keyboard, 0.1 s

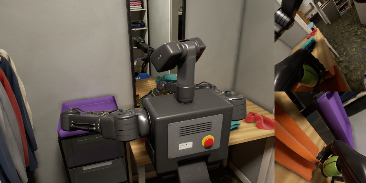R 25 704 1274, -4 94 32, -98 3 -21, 1, tips 16 42 122, 21 58 125, 4 56 124, -12 53 121, -27 56 109. L 95 687 931, 24 97 6, -94 25 -23, 0, tips 15 -33 123, 21 -50 125, 2 -47 126, -13 -48 122, -28 -49 109. Base. Camera 1580, -2 40 92, 100 6 0

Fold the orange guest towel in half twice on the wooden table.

R> a6 f6 s1 i1 x1 L> a7 f8 s2 l1 x1
